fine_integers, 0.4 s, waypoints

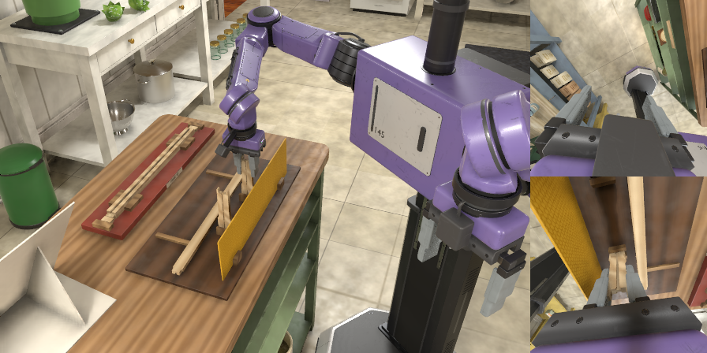R 347 -292 107, -11 -8 -99, 62 -79 0, 28. L 423 407 403, 0 0 -100, 0 -100 0, 94. Base. Camera 854 673 899, -40 -69 -60, -86 51 -2
34744,-29159,10747,29204,10101,-2029,2762,42283,40706,40313,31413,2,-4,9400,0,0,0

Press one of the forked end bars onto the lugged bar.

34865,-29435,14561,29204,10102,-2028,1637,42287,40705,40314,31411,7,-7,9400,-1,1,0
